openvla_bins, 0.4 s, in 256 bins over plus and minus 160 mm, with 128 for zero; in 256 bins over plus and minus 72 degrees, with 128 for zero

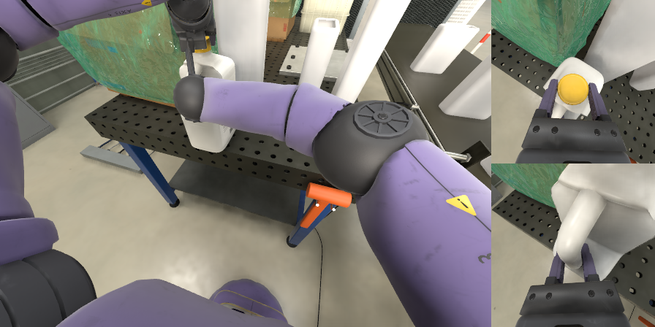R -125 -153 413, -28 -31 91, 94 -26 21, 24. L -101 -268 361, -14 -21 97, 98 -14 11, 47. Camera 379, 0 -63 -77

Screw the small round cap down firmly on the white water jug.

128 128 128 128 128 128 0 127 128 129 127 153 159 139
